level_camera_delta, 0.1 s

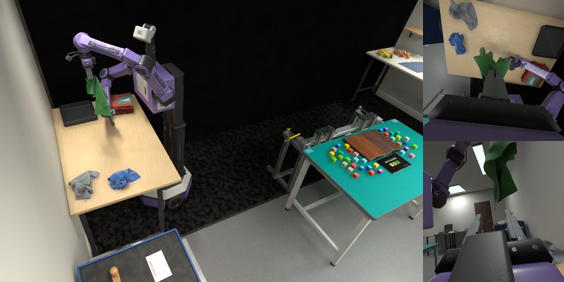R -603 1162 1581, 38 -57 -73, -89 0 -46, 50. L -636 841 1479, 0 100 -1, -45 1 89, 2. Base. Camera 2219, 5 65 76, 100 -8 0

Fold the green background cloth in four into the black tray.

R509495474500500500500 L500500500500500500498
